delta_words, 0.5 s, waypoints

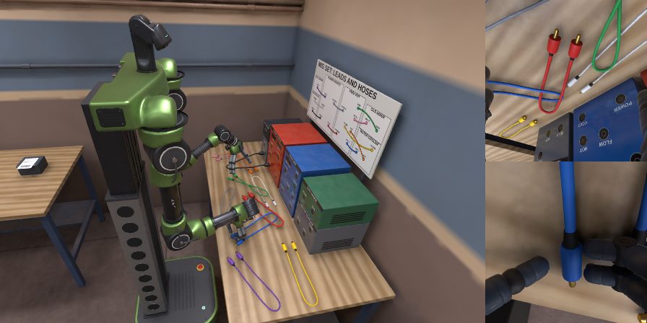R -1 1055 872, -10 99 -12, 67 -2 -74, 26, tips 0 -22 129, 12 21 131, -12 21 130. L 29 859 1212, 27 93 -26, 68 0 73, 126, tips 0 75 146, 12 -74 147, -12 -74 147. Base. Camera 1061, 2 56 83, 100 -4 0

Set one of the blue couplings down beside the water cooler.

R left 2 down 4 tipaway 1 cw 1 close 1t500500500i500501499m500500500 L up 1 ccw 1t500500500i500500500m500500500 B500500500
